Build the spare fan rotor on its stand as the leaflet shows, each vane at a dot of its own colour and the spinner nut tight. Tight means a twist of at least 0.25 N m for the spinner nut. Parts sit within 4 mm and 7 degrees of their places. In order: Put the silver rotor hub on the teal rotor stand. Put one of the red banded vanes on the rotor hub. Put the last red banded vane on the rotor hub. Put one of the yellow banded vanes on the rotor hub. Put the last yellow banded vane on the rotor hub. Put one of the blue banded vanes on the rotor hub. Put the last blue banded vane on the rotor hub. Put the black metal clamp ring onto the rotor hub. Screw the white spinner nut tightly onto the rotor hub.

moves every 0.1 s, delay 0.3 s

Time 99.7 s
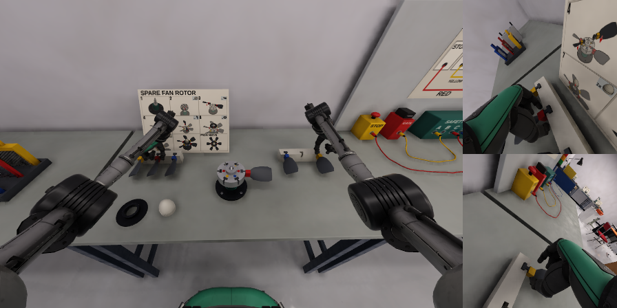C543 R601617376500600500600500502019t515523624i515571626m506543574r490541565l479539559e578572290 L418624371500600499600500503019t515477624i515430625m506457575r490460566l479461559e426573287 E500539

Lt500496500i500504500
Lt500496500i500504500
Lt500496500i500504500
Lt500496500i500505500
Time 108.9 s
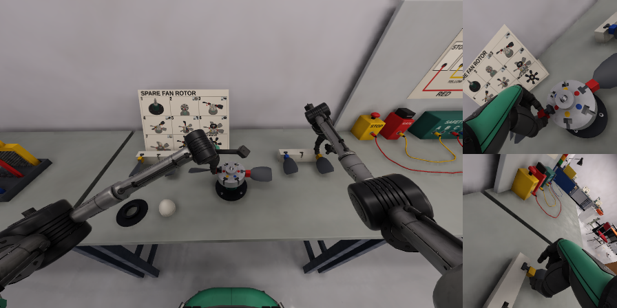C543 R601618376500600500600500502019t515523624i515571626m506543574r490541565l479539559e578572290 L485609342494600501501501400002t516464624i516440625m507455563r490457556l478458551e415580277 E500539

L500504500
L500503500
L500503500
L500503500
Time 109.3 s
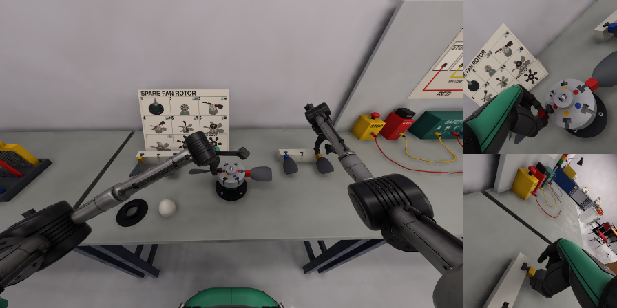C543 R601618376500600500600500502019t515523624i515571626m506543574r490541565l479539559e578572290 L485610342494600501501501400002t516464624i516440625m507455563r490457556l478458551e415581276 E500539

L500502499
L500502499
L500502500
hold
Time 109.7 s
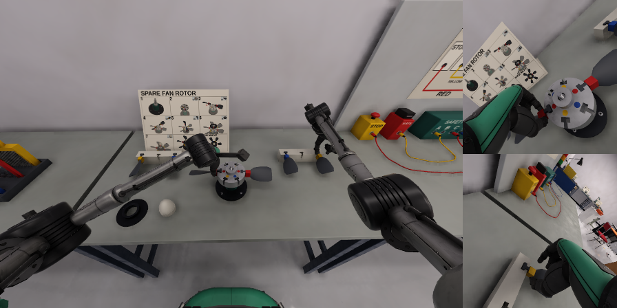C543 R601618376500600500600500502019t515523624i515571626m506543574r490541565l479539559e578572290 L485611342494600501501501400002t516464624i516440625m507455563r490457556l478458551e415581276 E500539

L500501500
hold
L500501500
hold
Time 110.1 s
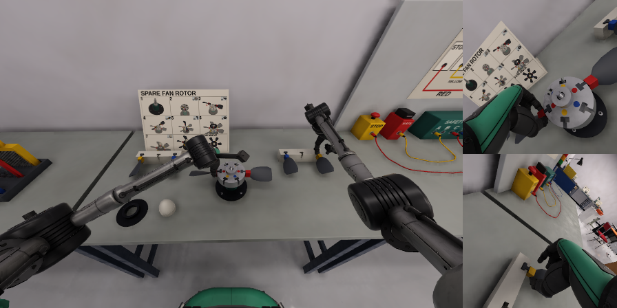C543 R601618376500600500600500502019t515523624i515571626m506543574r490541565l479539559e578572290 L485612342494600501501501400002t516464624i516440625m507455563r490457556l478458551e414581276 E500539

L501501499
hold
L501501500
hold
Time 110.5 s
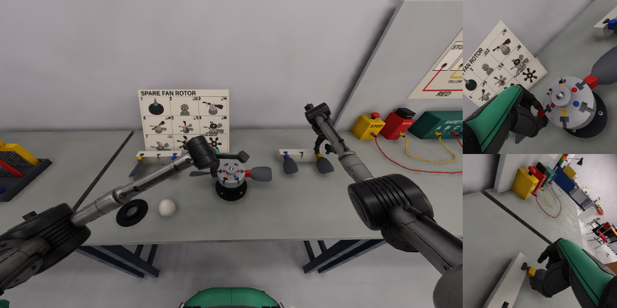C543 R601618376500600500600500502019t515523624i515571626m506543574r490541565l479539559e578572290 L485613342494600501501501400002t516464624i516440625m507455563r490457556l478458551e414581275 E500539

L500500500
hold
hold
hold
hold
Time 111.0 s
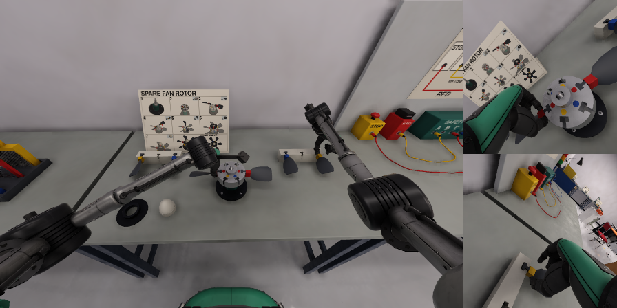C543 R601618376500600500600500502019t515523624i515571626m506543574r490541565l479539559e578572290 L485613342494600501501501400002t516464624i516440625m507455563r490457556l478458551e415582275 E500539

hold
Lt504471487
L501500500t501485495i502516494
Lt500501500i500499500
hold
Lt500501500i500498500
Lt501501500i500499500
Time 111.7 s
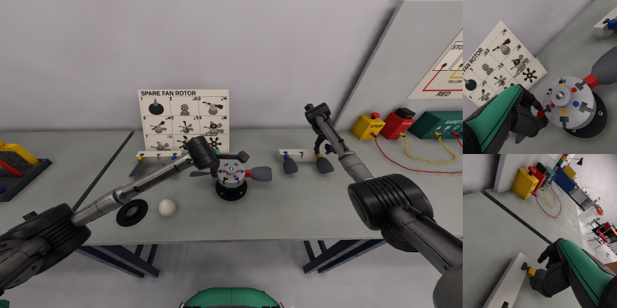C543 R601618376500600500600500502019t515523624i515571626m506543574r490541565l479539559e578572290 L485613342494600501501501400003t516465624i516440625m507455563r490457556l478458551e415582275 E500539

Lt501503500i500497500
Lt500511500i499491500m500500502r500501502l500501501
Lt499510500i499492500m500501507r500502506l501502505
Lt499506500i499495500m500502508r500502504l500502504
Lm500501508r500503504l501502506
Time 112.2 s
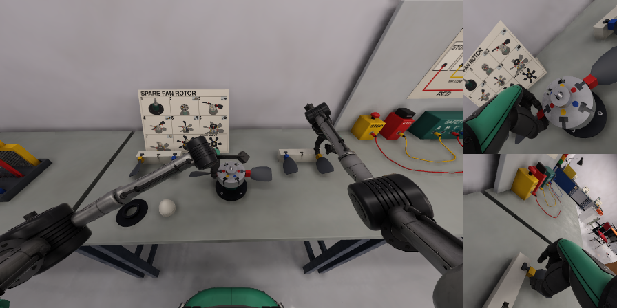C543 R601618376500600500600500502019t515523624i515571626m506543574r490541565l479539559e578572290 L485613342494600501501501400008t516469624i516436625m507455563r490457556l478458551e415582275 E500539

Lm500500505r500501505
Lm500500502l501500504
Lm500500502r500499503l501500502
Lr500500502l500500501
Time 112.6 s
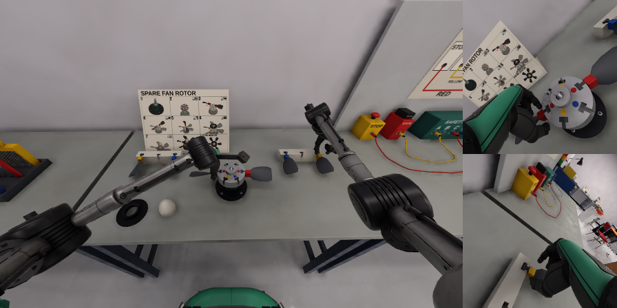C543 R601618376500600500600500502019t515523624i515571626m506543574r490541565l479539559e578572290 L485613342494600501501501400019t515477624i515429625m507457571r490459561l478461555e415582275 E500539

Lr500500501
L500494499
L500487499
L497480501
L492477503500498500500
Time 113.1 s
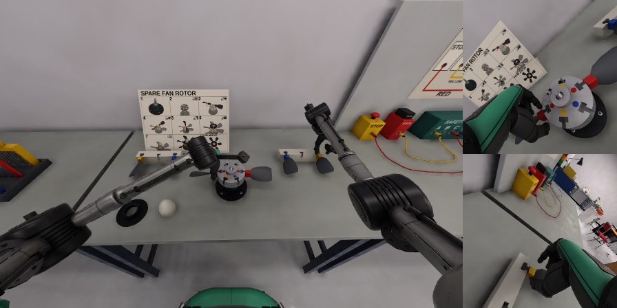C543 R601618376500600500600500502019t515523624i515571626m506543574r490541565l479539559e578572290 L485613342494600501501501400019t515477624i515429625m507457574r490460566l478461559e415582275 E500539

L485480505500494500500
L479485507501488500500
L473493509501483500500
L468498510500481500500
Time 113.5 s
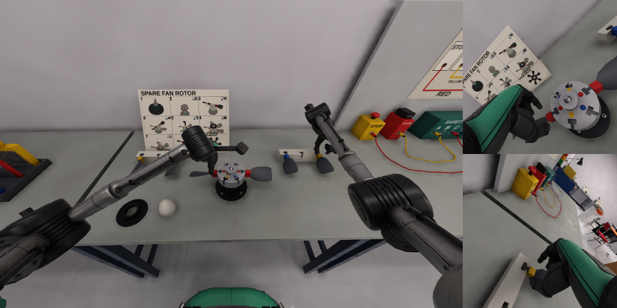C543 R601618376500600500600500502019t515523624i515571626m506543574r490541565l479539559e578572290 L484606342494600501502501400019t515477624i515429625m507457574r490460566l478461559e414580277 E500539

L466501511500482500500
L465501512500482500500
L465501512501482500500e492496498
L466501512501482499500e493495498
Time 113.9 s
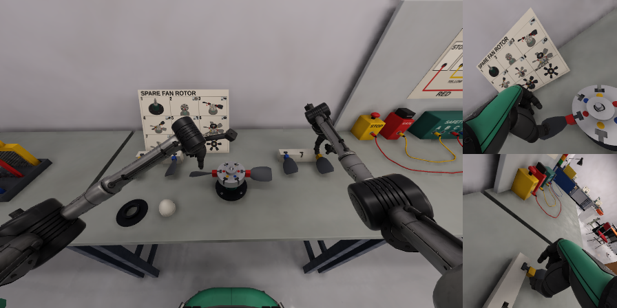C543 R601618376500600500600500502019t515523624i515571626m506543574r490541565l479539559e578572290 L473602345495600501523502403019t515477624i515429625m507457574r490460566l478461559e412579277 E500539

L466501512501482499500e495496499
L465501512500481500500
L465501511500481500500
L466500512501482500500
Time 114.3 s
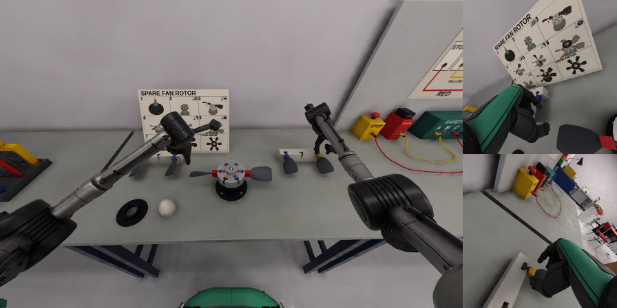C543 R601618376500600500600500502019t515523624i515571626m506543574r490541565l479539559e578572290 L457603351496600500550502413019t515477624i515429625m507457574r490460566l478461559e409578275 E500539

L467501511501482500500
L467501511500482500500
L466501512500482500500
L466500512501482500500
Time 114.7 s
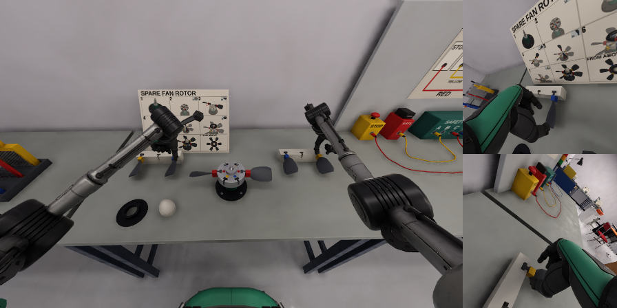C543 R601618376500600500600500502019t515523624i515571626m506543574r490541565l479539559e578572290 L443604356497600500571502429019t515477624i515429625m507457574r490460566l478461559e408577275 E500539

L466501511501482500500
L466501511501482500500
L467503511501482500500e502492508
L467504511501482500500
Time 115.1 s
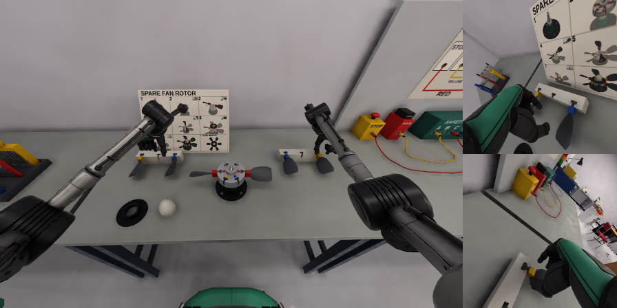C543 R601618376500600500600500502019t515523624i515571626m506543574r490541565l479539559e578572290 L429604360498600499587502450019t515477624i515429625m507457574r490460566l478461559e409576276 E500539

L468508511501483500500
L470513510500484499500
L470519510501485500500
L471523509501485500500
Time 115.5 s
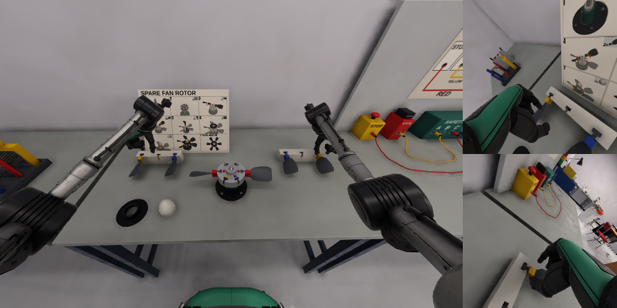C543 R601618376500600500600500502019t515523624i515571626m506543574r490541565l479539559e578572290 L415605365498600499597501474019t515477624i515429625m507457574r490460566l478461559e410573279 E500539

L476522508501487500500
L482517506501490500500
L489511504500494501500
hold
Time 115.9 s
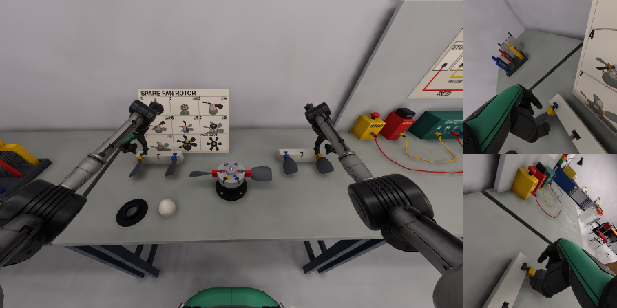C543 R601618376500600500600500502019t515523624i515571626m506543574r490541565l479539559e578572290 L403614369500600499600500496019t515477624i515429625m507457574r490460566l478461559e414571283 E500539

hold
hold
hold
L500501499
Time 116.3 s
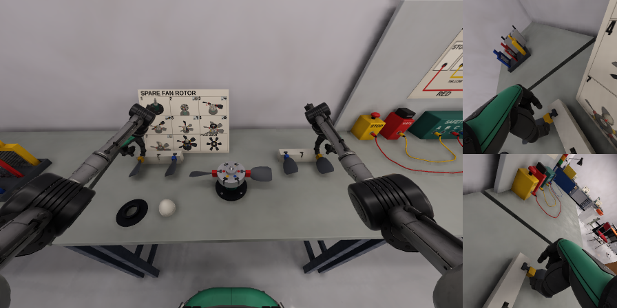C543 R601618376500600500600500502019t515523624i515571626m506543574r490541565l479539559e578572290 L399618370499600499600501504019t515477624i515429625m507457574r490460566l478461559e417570286 E500539

L500503499
L500504500
L500505500
L501506500501500499500
L501506499
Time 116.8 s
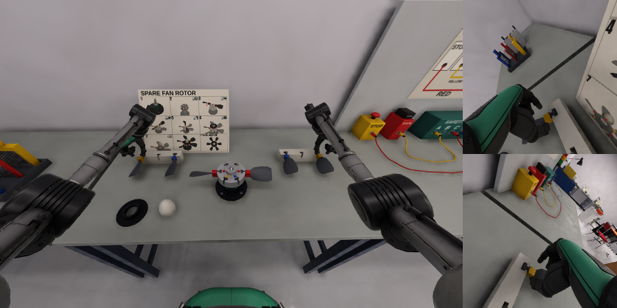C543 R601618376500600500600500502019t515523624i515571626m506543574r490541565l479539559e578572290 L399618370499600499600501503019t515477624i515429625m507457574r490460566l478461559e417570285 E500539

L500505499
L500505500
L501506500
L501506500
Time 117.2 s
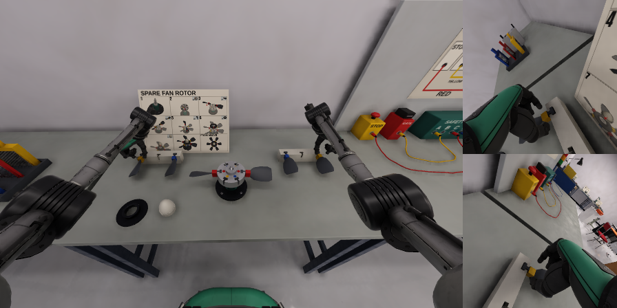C543 R601618376500600500600500502019t515523624i515571626m506543574r490541565l479539559e578572290 L399620370500600500600500503019t515477624i515429625m507457574r490460566l478461559e417571285 E500539

L500506499
L500505499
L500504500
hold
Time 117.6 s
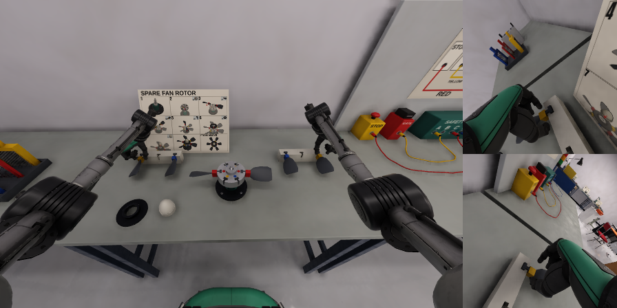C543 R601618376500600500600500502019t515523624i515571626m506543574r490541565l479539559e578572290 L399623370500600500600500503019t515477624i515429625m507457574r490460566l478461559e418572285 E500539

hold
hold
hold
hold
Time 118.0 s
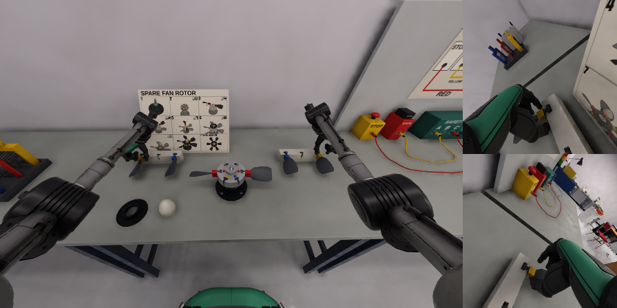C543 R601618376500600500600500502019t515523624i515571626m506543574r490541565l479539559e578572290 L399625370500600500600500503019t515477624i515429625m507457574r490460566l478461559e418572285 E500539

L500499499
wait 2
Lt500499500i500501500
Lt500495500i500505500
hold
Li500505500
Lt499496500i500505500
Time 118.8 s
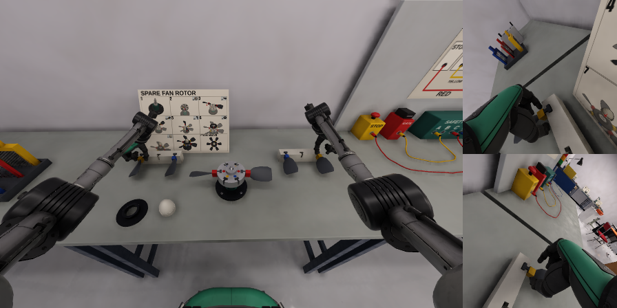C543 R601618376500600500600500502019t515523624i515571626m506543574r490541565l479539559e578572290 L399625370500600500600500503018t515476624i515430625m507457574r490460566l478461559e418572285 E500539

Li500505500
Lt500496500i501506500
Lt500496500i500506500
Lt500496500i500501500
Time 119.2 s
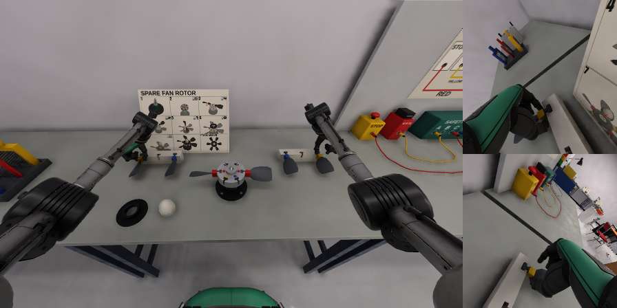C543 R601618376500600500600500502019t515523624i515571626m506543574r490541565l479539559e578572290 L399625370500600500600500503009t515471624i515436626m507457574r490460566l478461559e418572285 E500539

L500499500t500496500
Lt501492497i502512496m500500499
Lt502480492i504525490m500500497r500500497l501499498
Lt504469485i507535482
Lt504468485i504535481m500500497r500500497l501499497
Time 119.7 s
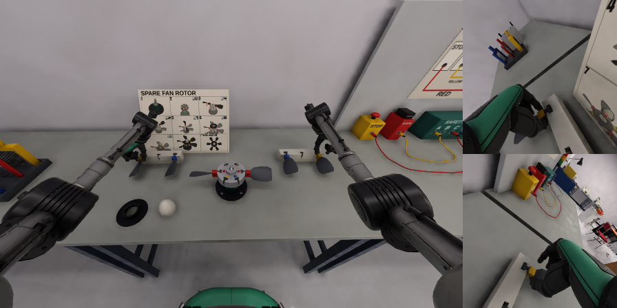C543 R601618376500600500600500502019t515523624i515571626m506543574r490541565l479539559e578572290 L399625370500600500600500503005t515467625i515439626m507457574r490460566l478461559e418572285 E500539

Li499534481m500500497r500500497
Lt505469485m500500497l500500498
Lm500500497r500500497l500500498
Lt507469485m500500497l500500498
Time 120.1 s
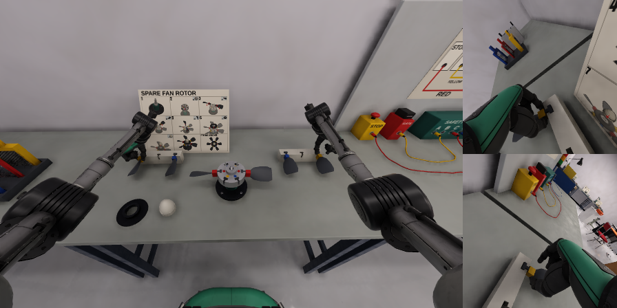C543 R601617376500600500600500502019t515523624i515571626m506543574r490541565l479539559e578572290 L399625370500600500600500504002t515465624i518441626m507457571r490460563l479460557e418572285 E500539

L500499499i506534482m500500497r500499497l500499498
L501497499
L501495499t507469485m500500497r500499498l500499498
L500494499
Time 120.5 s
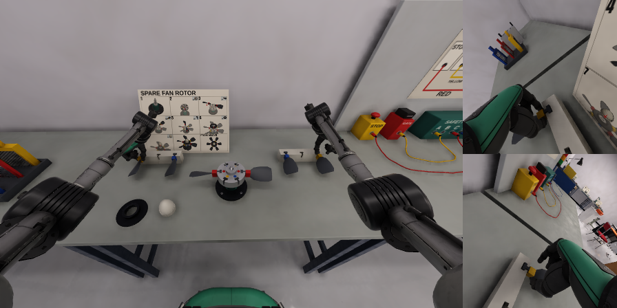C543 R601618376500600500600500502019t515523624i515571626m506543574r490541565l479539559e578572290 L399625370500600500600500504001t514465624i517441626m507457568r490460560l479460554e418572285 E500539

L500493499m500499498r500499498l500499498
L500492499
L500493499
L500493499t507469485m500499499r499498499
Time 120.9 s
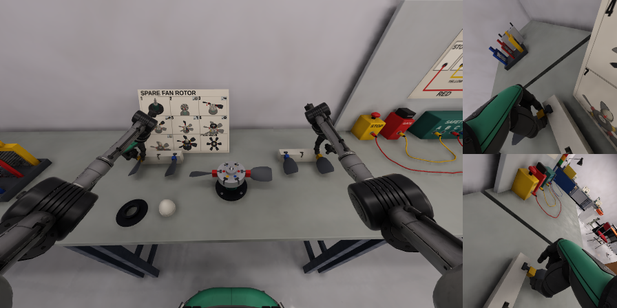C543 R601618376500600500600500502019t515523624i515571626m506543574r490541565l479539559e578572290 L399623370500600500600500503002t514465624i516441626m507457564r490459558l478459552e418572285 E500539

L500493499
L500492499
L500492499
L500494499
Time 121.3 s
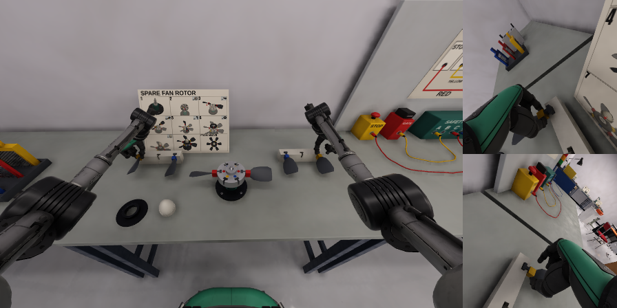C543 R601618376500600500600500502019t515523624i515571626m506543574r490541565l479539559e578572290 L399621370500600500600500503002t514465624i516441626m507455563r490458556l478458551e417571285 E500539

L500495500
hold
hold
hold
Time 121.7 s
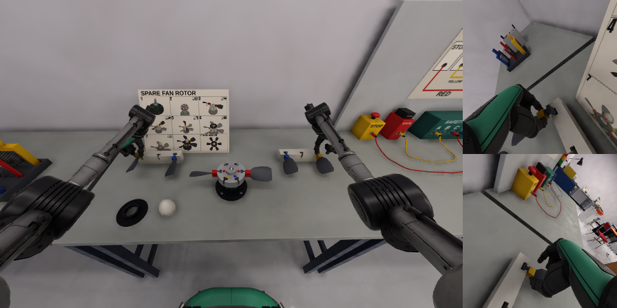C543 R601618376500600500600500502019t515523624i515571626m506543574r490541565l479539559e578572290 L399618370500600500600500503002t514465624i516441626m507455563r489457556l478458551e417571285 E500539

L507497496499501500500
L515494493499503500500
L523490489500504500500e493505492
L529487486500505500500e493506492
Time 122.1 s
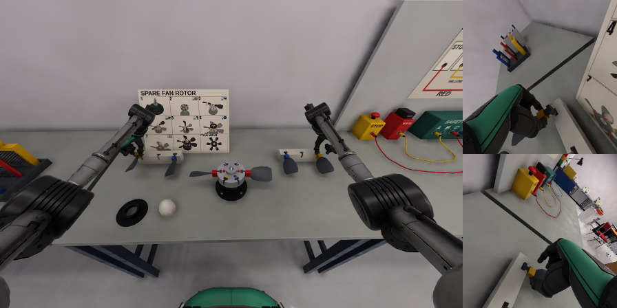C543 R601618376500600500600500502019t515523624i515571626m506543574r490541565l479539559e578572290 L399618370500600500600500504002t514465624i516441626m507455563r489457556l478458551e417570285 E500539

L533484485500505500500e496506493
L534485484499506500500e498507495
L534484485499506500500t508469485e497501498
L535485486499506500500e486482503
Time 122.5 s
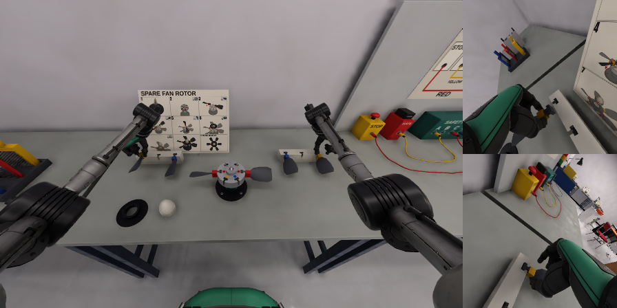C543 R601618376500600500600500502019t515523624i515571626m506543574r490541565l479539559e578572290 L408614366500600500600500498002t514465624i516441626m507455563r489457556l478458551e414573282 E500539

L535486486499505499500e479466507
L533488483498505499500e482462509
L533490483498505499500e489467508
L534491484499506500500e496472509
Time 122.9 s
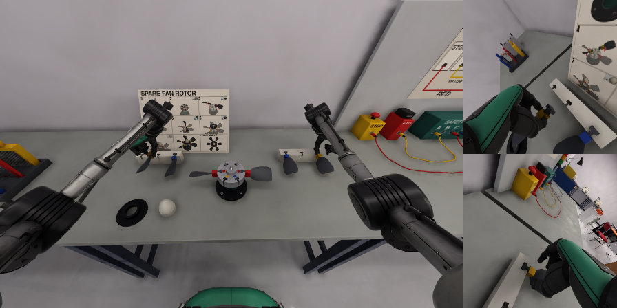C543 R601618376500600500600500502019t515523624i515571626m506543574r490541565l479539559e578572290 L422608360499600500599501489003t515465624i516441626m507455563r489457556l478458551e412572281 E500539

L535493484499506500500e500476509
L535493484499506499500e504479509
L535494484499506499500e506482509
L536496483499506499500e510485510
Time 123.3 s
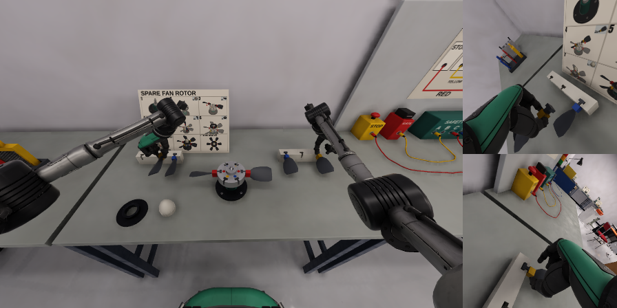C543 R601618376500600500600500502019t515523624i515571626m506543574r490541565l479539559e578572290 L436604354499600499598501482003t517465624i516441626m507455562r489457556l478458551e407558284 E500539

L536499483499506500500e513488511
L536498484499506500500e514485511
L536499484499506500500e516483512
L536499484499506500500e519481512
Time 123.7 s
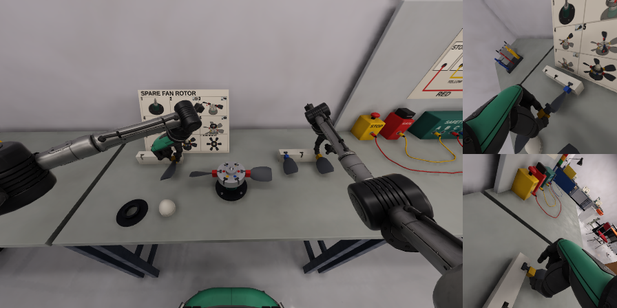C543 R601618376500600500600500502019t515523624i515571626m506543574r490541565l479539559e578572290 L449602348499600499597501474003t518465624i516441626m507455562r489457556l478458551e409551288 E500539

L536500483499506500500t503468485e522481512
L536500484499506499500e523480511
L536501483499506499500e524481510
L536501484499506500500e527480509
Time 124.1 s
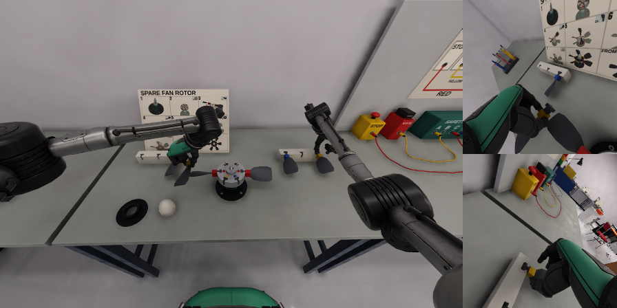C543 R601618376500600500600500502019t515523624i515571626m506543574r490541565l479539559e578572290 L466602340498600498594501465003t518465624i516441626m507455562r489457556l478458551e416544293 E500539

L536503484499506500500e529480508
L534504484499505500500e532482507
L528505486500504500500e525484504
L520504490500503500500e518490502
